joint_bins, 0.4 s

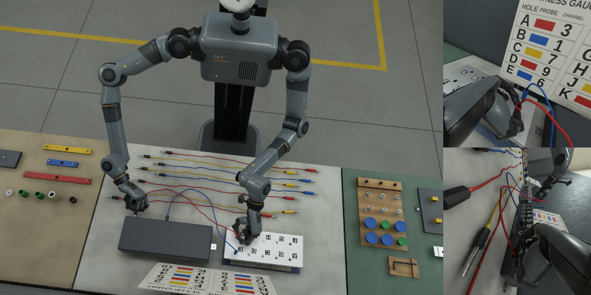R joints 34 70 -70 78 14 24 0, 649 -334 42, 74 0 -67, 14 98 15, 1, tips 17 33 108, 25 57 109, 6 45 65, -13 42 58. L joints 28 17 -29 86 2 -59 101, 709 86 114, 39 -59 -71, -74 -66 15, 2, tips 17 -32 108, 25 -56 109, 6 -45 65, -14 -43 57. Torso joints 730. Base. Camera 965 23 1394, -44 -3 -90, -12 99 3

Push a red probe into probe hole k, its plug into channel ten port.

129 124 129 123 128 129 125 0 129 134 123 127 122 123 128 128 127 128 128 128 128 127 128 125 127 131 128 0 129 122 124 128 133 123 128 128 127 128 128 128 128 128 128 128
